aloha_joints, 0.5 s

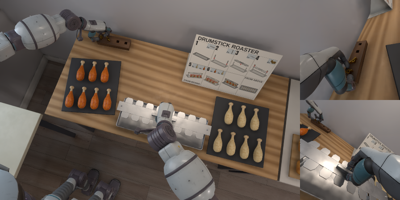R joints 84 77 -72 135 49 -67 55, 571 -291 178, 4 -4 -100, 99 13 3, 6, tips 21 45 152, 33 71 154, 10 71 154. L joints 100 39 -101 64 103 -36 -19, 906 244 29, 0 -1 -100, -79 61 0, 15, tips 24 -33 133, 26 -83 134, 9 -54 93. Torso joints 507. Base. Camera 345 -316 1216, 26 11 -96, 40 -92 0
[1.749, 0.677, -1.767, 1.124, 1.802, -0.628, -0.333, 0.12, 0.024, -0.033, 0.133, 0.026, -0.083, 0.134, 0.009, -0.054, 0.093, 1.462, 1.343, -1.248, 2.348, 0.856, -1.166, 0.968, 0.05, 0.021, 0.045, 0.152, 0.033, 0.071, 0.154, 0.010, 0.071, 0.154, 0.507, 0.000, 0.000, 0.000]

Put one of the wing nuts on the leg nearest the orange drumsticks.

[1.752, 0.672, -1.775, 1.118, 1.791, -0.627, -0.317, 0.07, 0.024, -0.038, 0.133, 0.026, -0.079, 0.135, 0.009, -0.054, 0.093, 1.448, 1.339, -1.260, 2.340, 0.834, -1.153, 0.974, 0.00, 0.024, 0.068, 0.143, 0.031, 0.060, 0.150, 0.008, 0.058, 0.148, 0.506, 0.000, 0.000, 0.000]
